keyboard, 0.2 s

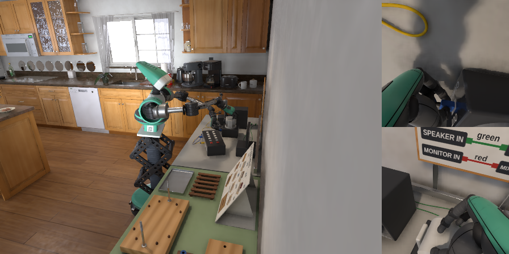R 325 711 1952, 13 86 49, 96 0 -26, 44, tips 16 12 124, 20 50 124, 4 91 126, -13 84 121, -28 67 109. L 245 852 1985, 51 22 -83, 33 -94 -5, 0, tips 8 -40 121, 16 -59 126, 7 -45 63, -10 -43 56, -22 -41 51. Base. Camera 899, -1 38 92, 100 3 0

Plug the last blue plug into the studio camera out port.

R> x15 thumb 0 -5 -1 index 0 1 0 middle 0 1 -1 ring -1 1 -1 L> a12 w2
